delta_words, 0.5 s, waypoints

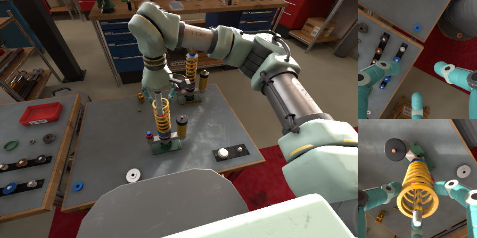R -61 360 369, 1 100 1, -84 1 -55, 53, tips 0 -33 146, 30 17 146, -31 18 146. L -437 236 137, 0 100 0, 96 0 -28, 55, tips 0 36 147, 30 -17 147, -30 -18 146. Base. Head -13 50. Camera 1365, 0 77 64, 100 0 0

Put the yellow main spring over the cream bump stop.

R up 49 tipaway 0 open 17t500490500i509505501m492505500 L right 58 down 79 away 28 ccw 7 open 22t500510500i510495500m490495500 B500500500
